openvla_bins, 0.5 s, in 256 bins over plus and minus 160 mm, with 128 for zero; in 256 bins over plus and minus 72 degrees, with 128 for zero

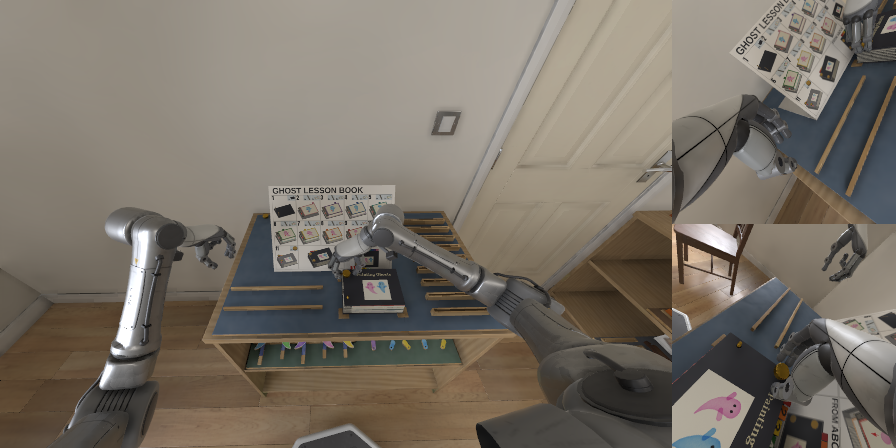R 37 157 723, 1 74 67, -100 5 -3, 35, tips 14 25 134, 26 76 135, 7 76 135, -11 43 71. L -334 102 654, 0 74 67, -51 57 -64, 33, tips 15 -26 134, 26 -75 135, 7 -75 136, -11 -43 71. Base. Head -12 41. Camera 1465, 0 -75 -66

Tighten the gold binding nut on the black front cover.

128 128 128 128 74 81 85 128 128 128 128 128 128 128 128 128 128 128 128 128 128 128 128 128 128 81 128 128 128 128 128 128 128 128 128 128 128 128 128 128 128 128 128
